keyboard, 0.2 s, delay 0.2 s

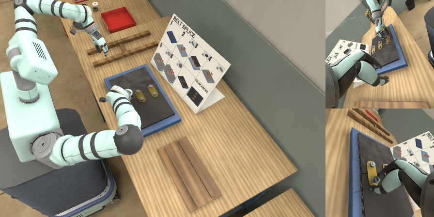R -162 974 680, 0 100 -1, 30 1 95, 19, tips 12 17 105, 13 61 105, 6 36 62. L -301 887 926, 1 100 0, -79 1 62, 17, tips 13 -19 104, 13 -61 105, 5 -37 62. Base. Camera 1887, 0 83 55, 100 0 0

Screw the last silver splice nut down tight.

R> q20 x1 L> x1
